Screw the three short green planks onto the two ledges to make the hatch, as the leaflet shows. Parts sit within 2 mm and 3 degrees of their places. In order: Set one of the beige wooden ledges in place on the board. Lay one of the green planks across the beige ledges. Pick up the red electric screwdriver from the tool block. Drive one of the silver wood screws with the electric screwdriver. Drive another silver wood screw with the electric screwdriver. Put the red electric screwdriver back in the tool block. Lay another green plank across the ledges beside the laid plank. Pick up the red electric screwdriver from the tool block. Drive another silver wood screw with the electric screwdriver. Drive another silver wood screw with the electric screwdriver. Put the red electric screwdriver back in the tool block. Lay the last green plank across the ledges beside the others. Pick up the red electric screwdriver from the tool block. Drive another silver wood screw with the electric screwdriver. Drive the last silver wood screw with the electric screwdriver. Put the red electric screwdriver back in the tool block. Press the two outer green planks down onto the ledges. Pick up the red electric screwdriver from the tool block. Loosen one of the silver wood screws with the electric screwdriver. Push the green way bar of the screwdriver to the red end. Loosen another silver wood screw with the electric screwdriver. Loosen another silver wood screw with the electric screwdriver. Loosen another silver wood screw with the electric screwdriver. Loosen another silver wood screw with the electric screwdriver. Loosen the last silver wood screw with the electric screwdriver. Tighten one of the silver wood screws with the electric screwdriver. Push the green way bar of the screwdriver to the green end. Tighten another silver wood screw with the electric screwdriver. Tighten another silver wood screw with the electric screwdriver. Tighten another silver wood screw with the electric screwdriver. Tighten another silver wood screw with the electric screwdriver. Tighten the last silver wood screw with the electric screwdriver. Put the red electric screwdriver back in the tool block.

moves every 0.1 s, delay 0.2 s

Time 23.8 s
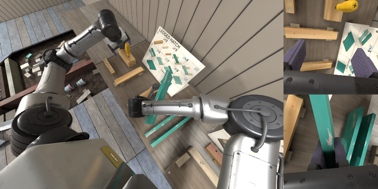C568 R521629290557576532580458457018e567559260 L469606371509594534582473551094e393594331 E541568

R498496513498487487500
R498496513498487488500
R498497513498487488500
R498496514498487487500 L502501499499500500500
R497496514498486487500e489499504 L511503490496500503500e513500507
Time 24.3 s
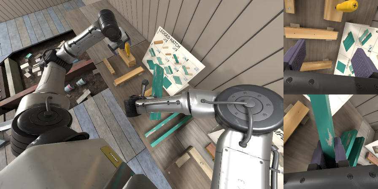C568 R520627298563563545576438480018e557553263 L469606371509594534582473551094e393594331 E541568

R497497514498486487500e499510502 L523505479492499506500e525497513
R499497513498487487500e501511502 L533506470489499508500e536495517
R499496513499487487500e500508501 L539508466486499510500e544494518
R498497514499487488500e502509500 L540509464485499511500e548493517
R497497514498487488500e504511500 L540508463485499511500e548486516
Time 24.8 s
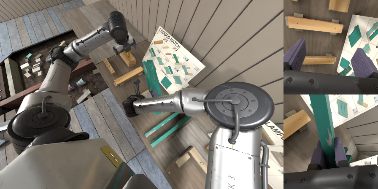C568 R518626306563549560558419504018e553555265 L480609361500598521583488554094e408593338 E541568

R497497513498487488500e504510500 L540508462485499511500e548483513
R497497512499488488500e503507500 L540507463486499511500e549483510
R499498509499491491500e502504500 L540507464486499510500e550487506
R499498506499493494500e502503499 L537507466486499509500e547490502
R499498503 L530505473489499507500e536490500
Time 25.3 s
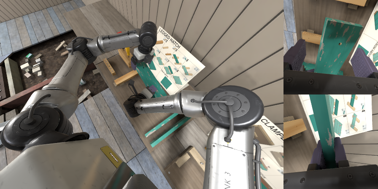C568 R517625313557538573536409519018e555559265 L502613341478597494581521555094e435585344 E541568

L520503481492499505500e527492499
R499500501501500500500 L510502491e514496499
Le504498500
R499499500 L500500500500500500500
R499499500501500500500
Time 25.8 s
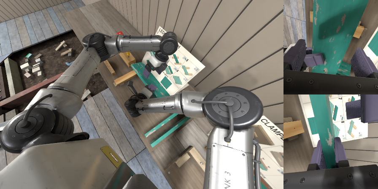C568 R517625314555536575531407521018e555559265 L514615330469593479577538552094e448582344 E541568

R500499500 L500501500
L498510498e498500500
L495518496499500500500e494498501
L494518496e495498501
L495514498e495498501
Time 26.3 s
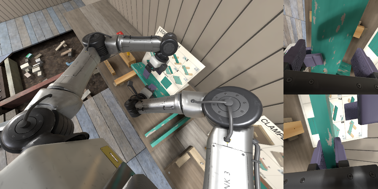C568 R516625314555536575531407521018e555559265 L514618329469593479577538551094e446581344 E541568

L496512498e496497501
L497511498e497496501
L497511497e496497501
L496510497e498500500
L497506499e498500500
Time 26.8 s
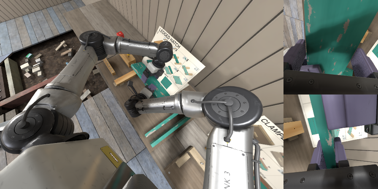C568 R516624314555536575531407521018e555559265 L511626328469592478577538551094e444579345 E541568

hold
hold
L501500500500500500487
L500500500
L500500500
hold
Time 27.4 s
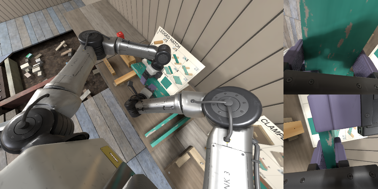C568 R516625314555536575531407521018e555559265 L510628327469592478577538551094e444580345 E541568

hold
hold
hold
hold
R500499500500500500518
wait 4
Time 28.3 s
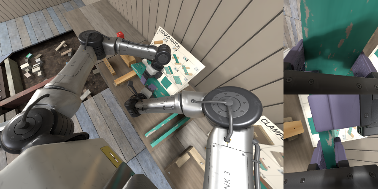C568 R516624314555536575531407521023e555559265 L510628327469592478577538551090e444580345 E541568

hold
R495498494e504506499
R487493484e505513499
R484491475501502502506e503510500
R487493471502506506500e500512501
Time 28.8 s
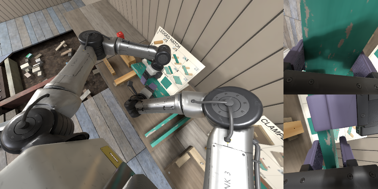C568 R515623312555536575531407521036e556561265 L510628327469592478577538551090e444580345 E541568

R494498473502511509500e501516500
R502504479502513511500e504518498
R506508484503514513500e504511498
R507508486503514513500e502502499
R507509486503514513500e502500499
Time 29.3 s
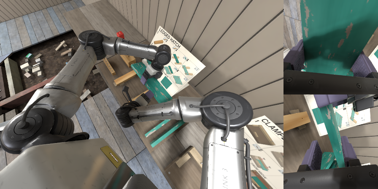C568 R511622299561543567548413512042e558568264 L510628327468592478577538551090e444579345 E541568

R507508485503514513500e504501498
R507508485502514512500e508503497
R507509485502514512500e509508496
R506509485502514513500e508505496
R505508485503514513500e507498497
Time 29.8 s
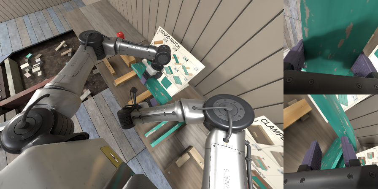C568 R515627291565555553568427492042e561570263 L510628327469592478577538551090e444580345 E541568

R506508486503514513500e505490498
R506509486502514513500e505487498
R506508486502514513500e507488498 L495500506
R506508486503514513500e508491495 L485502517501500499500
R505509486503514513500e510493495 L472509521502500496500
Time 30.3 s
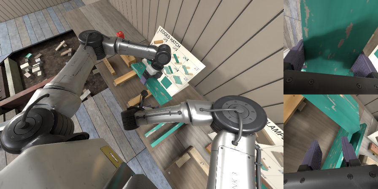C568 R518632282562569539579447469042e565566261 L510628327469592478577538551090e443580345 E541568

R504508486502514513500e510495494 L462517514504500493500
R504508485502514512500e516502492 L456524505506500491500
R505508484502514512500 L456528498507500490500
R505508485502514513500 L457528494507500490500
R505509486503513513500 L457528494506499490500
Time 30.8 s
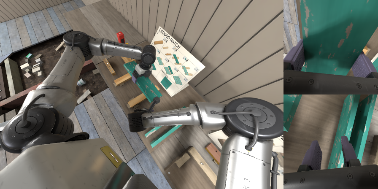C568 R521636274552581527578468446042e572566257 L492637334480597486581525554090e418581343 E541568

R504508487503513513500 L459527495506499490500
R504508486502514513500 L462527495506500490500
R505508486502514512500 L472527496504500493500
R505508487503513512500 L484527498502500496500
R504507489503511510500 L494525500
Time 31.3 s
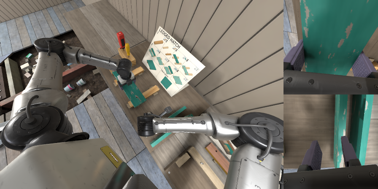C568 R524641266537591519566489426042e585575248 L470653331498600498583503556090e392582334 E541568

R504504492501509508500 L499523500
R502503496501505505500 L500516500
R501501498501502502500
L500500501
R499500501
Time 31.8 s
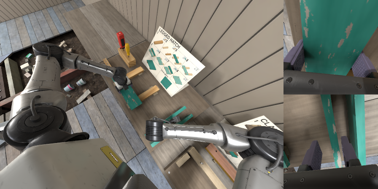C568 R525644262526595517554501416042e591579241 L467666330500600499583501556090e392586333 E541568

hold
hold
hold
L500497500
hold
hold
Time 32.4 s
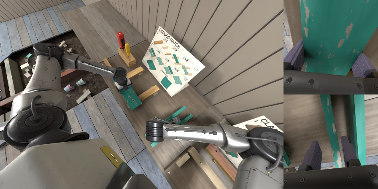C568 R525644262526595517554501416042e591580241 L467666330500600499583501556090e393586333 E541568

hold
L501501500
L501503500500500499500
L500503500
L500501500500500500510
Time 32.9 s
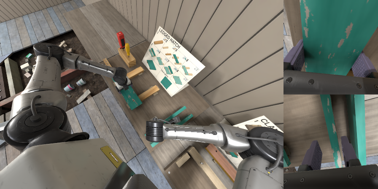C568 R525644262526595517554501416042e591579241 L468666330500600499583500556090e393586333 E541568

hold
L500500500
L500500500
hold
hold
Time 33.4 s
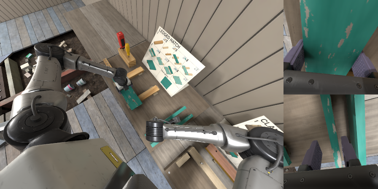C568 R525644262526595517554501416042e591580241 L467666330500600499583500556094e393586333 E541568

hold
hold
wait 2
L500501500
hold
hold
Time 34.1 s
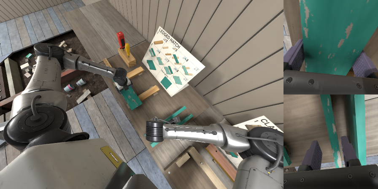C568 R525644262526595517554501416042e591580241 L467666330501600499583500556094e393586333 E541568

hold
L500486500
L500470502e493485500
L500460512502500499500e491481499
L501457522505500499500e490483498
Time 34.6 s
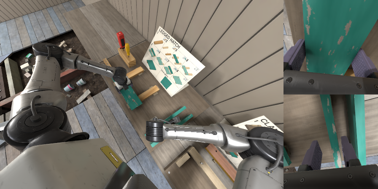C568 R525644262526595517554501416042e591579241 L467660330501600499583500556094e391583333 E541568

L503457530506500498500e492484498
L504459534507500498500e495486499
L503460537508500498500e496488499
L504461537508500498500e497489500
L503462538507500498500e500489501
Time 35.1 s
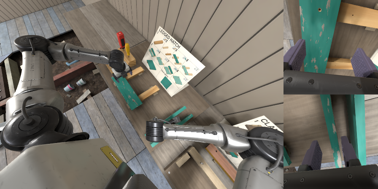C568 R525643262526595517554501416042e591579241 L469637347504599511583490555094e387575332 E541568

L502463539506500498472
L501467542504500498500
L499472544
L496478547499500499500
L494484549496500499500
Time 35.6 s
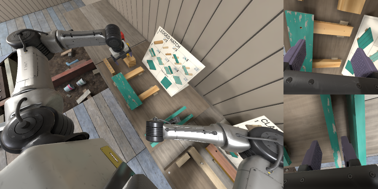C568 R525643262526595517554501416042e591579241 L469618369507598519583483554084e389570333 E541568

L492491550493500500500
L492495550492500500500
L491498550490500500500
L490500549490500500500e537499515
L491501544491500501500e540498513
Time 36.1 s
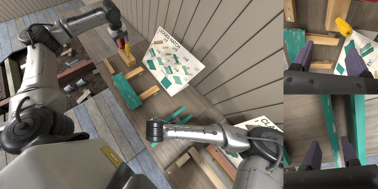C568 R525643262526595517554501416042e591579241 L465613396508600505583490556066e400571339 E541568

L492501538492500501500e544497513
L494501533493501501500
L495501528495501501500
L497500519497500500500
hold
